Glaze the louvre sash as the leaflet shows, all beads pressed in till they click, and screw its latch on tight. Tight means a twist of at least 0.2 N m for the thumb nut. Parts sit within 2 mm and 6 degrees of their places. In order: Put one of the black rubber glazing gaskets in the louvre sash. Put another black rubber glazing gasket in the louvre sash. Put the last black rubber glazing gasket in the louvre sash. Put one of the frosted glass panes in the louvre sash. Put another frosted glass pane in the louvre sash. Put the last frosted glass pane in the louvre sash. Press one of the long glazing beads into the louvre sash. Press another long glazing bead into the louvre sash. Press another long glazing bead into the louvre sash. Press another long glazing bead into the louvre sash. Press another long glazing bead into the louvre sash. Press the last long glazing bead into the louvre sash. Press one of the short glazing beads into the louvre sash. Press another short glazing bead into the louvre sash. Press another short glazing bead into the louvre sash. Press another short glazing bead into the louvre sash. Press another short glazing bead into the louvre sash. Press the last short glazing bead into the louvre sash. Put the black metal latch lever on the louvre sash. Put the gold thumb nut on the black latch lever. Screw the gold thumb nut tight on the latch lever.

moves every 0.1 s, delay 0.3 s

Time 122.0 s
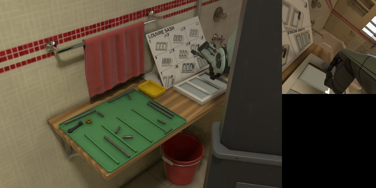C534 R604708596506599510581489557000t522545628i525567631m508554576r486552567e583626488

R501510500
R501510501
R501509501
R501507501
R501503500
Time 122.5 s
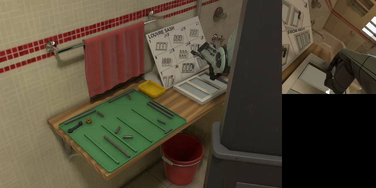C534 R604708596506599511581489557000t522544628i525567629m508554576r486552567e583625489

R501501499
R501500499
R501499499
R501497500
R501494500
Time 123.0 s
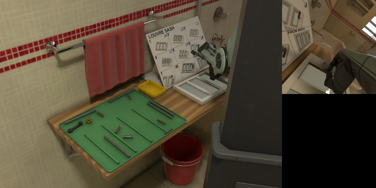C534 R604708596506599511581489557000t522544628i525566630m508554576r486552567e583626488

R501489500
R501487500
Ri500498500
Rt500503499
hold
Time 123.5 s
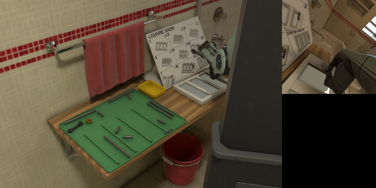C534 R604706595506599510582489557000t522546628i525564628m508554576r486552567e583627487

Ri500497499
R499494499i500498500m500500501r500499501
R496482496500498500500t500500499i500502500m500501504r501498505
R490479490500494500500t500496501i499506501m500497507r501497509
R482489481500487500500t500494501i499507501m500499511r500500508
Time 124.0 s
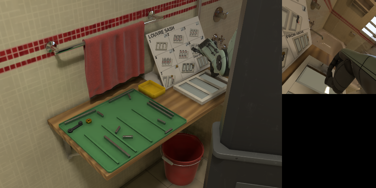C534 R604704596506599510582489557000t522548628i525563629m508554576r486552567e583627487

R476498476500483500500r500499507
R474501474500482499500m500501505
R474501474500481500500m500500503
R474502473499481500500
R473501473499481500500m500500501
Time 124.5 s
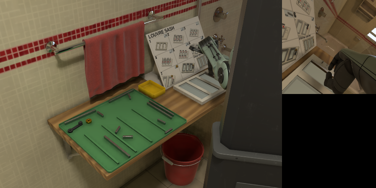C534 R597697588504599511571489570000t522543629i524570630m508552587r486550578e583635473

R473501473500481500500
R474501473500481501500
R474502474500481501500
R475502474500481500500
R476500474500482500500
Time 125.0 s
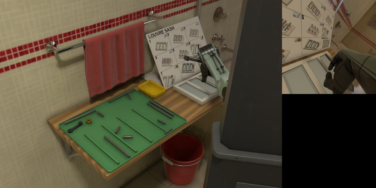C534 R582697574502599512542488590001t522542629i524571630m508552590r487549580e583641453

R477499473499482501500
R475500473499481501500
R474501474500481501500
R475501474500481501500
R475501474499481500500
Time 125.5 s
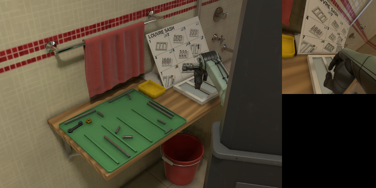C534 R568697560498599512508488599001t522542629i524571630m508552590r487549580e585643438

R474500474500481500500
R474501474500481501500
R474501474499481501500
R474502474499481501500
R474502474499481501500
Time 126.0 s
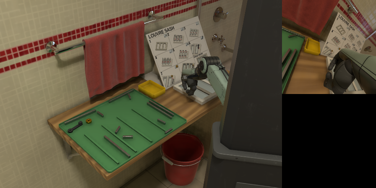C534 R556697547495599511476488596001t522542629i524571630m508552590r487549580e587644427

R474502474499482501500
R475501475500482501500
R475500475500481501500
R474500474499481500500
R473500474499481500500
